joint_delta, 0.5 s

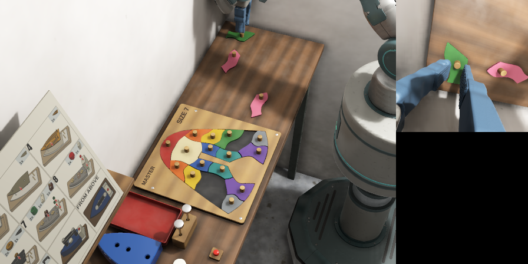R joints 22 45 94 4 42 -25, 581 -208 51, 0 5 -100, 1 100 5, 22. Torso joints 173. Camera 76 1197 1336, 28 -56 -78, -92 -39 -5

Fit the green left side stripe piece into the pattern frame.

R500513499498486499500
